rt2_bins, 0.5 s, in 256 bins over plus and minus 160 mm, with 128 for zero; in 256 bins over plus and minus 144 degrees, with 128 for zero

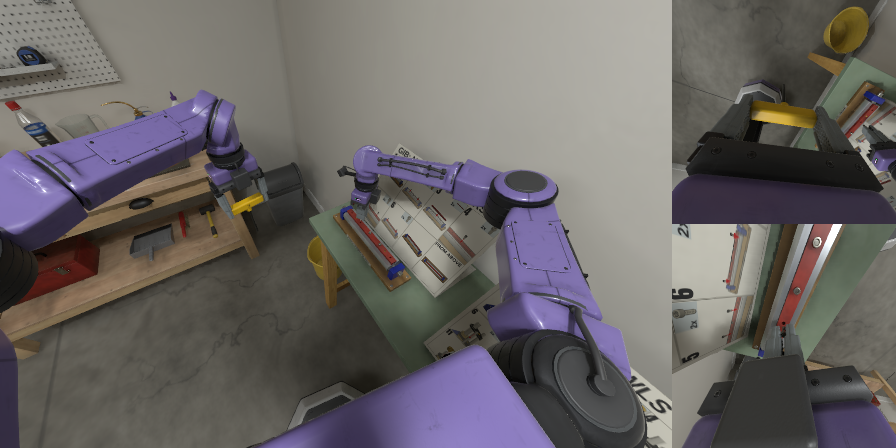R 586 -290 120, 0 0 -100, -65 76 0, 8. L 584 39 286, 0 1 -100, 36 -93 0, 83. Base. Camera 124 -27 688, 61 -22 -76, -35 -94 0

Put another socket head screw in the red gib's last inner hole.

0 128 128 126 128 128 128 254 128 128 128 128 128 128 56 128 128 128
